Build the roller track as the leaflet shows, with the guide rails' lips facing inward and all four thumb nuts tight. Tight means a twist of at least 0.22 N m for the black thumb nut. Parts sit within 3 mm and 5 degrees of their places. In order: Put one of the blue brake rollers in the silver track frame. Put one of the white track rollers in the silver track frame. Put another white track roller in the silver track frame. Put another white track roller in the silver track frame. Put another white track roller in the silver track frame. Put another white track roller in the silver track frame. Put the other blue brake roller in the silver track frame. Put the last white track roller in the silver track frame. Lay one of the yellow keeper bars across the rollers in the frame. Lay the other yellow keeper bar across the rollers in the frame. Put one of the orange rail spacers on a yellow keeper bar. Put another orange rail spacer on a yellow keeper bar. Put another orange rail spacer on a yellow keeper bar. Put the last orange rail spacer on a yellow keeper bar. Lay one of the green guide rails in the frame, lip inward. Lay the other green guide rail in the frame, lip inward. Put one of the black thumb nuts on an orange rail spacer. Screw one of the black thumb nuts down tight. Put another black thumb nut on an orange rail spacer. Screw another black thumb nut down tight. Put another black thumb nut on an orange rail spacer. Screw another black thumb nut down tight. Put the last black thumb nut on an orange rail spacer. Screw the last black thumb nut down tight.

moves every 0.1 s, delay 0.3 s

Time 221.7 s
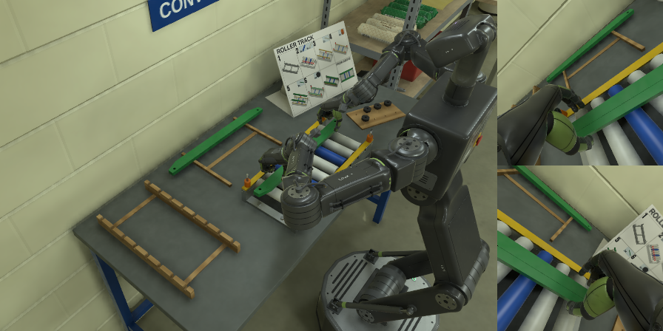C543 R579755578500600500422500563033t515513625i515580626m506543575r490540566l479539560e650692619 L527755512500600500578500437052t515487624i524420626m506419625r490460566l479461559e537691421

hold
R501504500 L501504500
R501513500 L500512500
R501518500 L500517500e498503504
R501518501 L500517500
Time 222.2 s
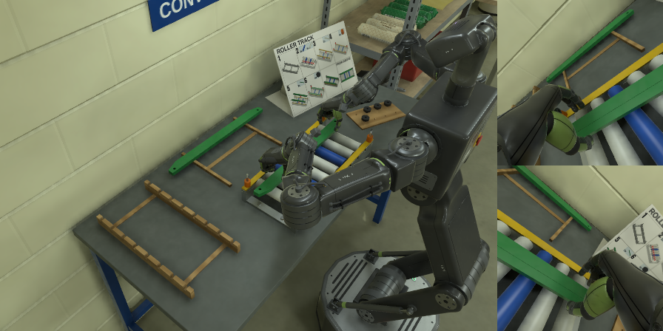C543 R579756578500600500422500563033t515513625i515580626m506543575r490540566l479539560e650693619 L527755512500600500578500437052t515487624i524420626m506419625r490460566l479461559e537692421

R501512500 L501511501
R501505500 L502505500
hold
hold
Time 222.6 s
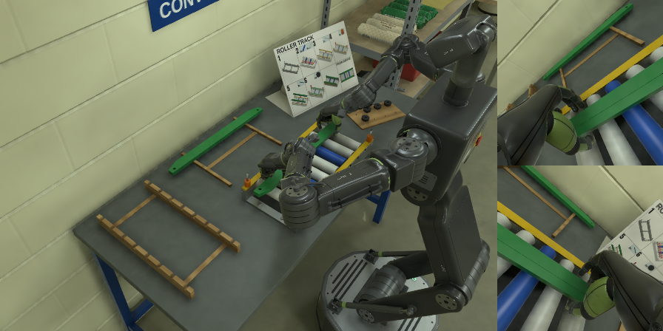C543 R579763578500600500422500563033t515513625i515580626m506543575r490540566l479539560e649697618 L526762512501600500578500437052t515487624i524420626m506419625r490460566l479461559e537693423

R502499500
hold
Rt500507500i500495500 Lt500495500i500505500m500505500
hold
Rt500507500i500495500 Lt500495500i500505500m500505500
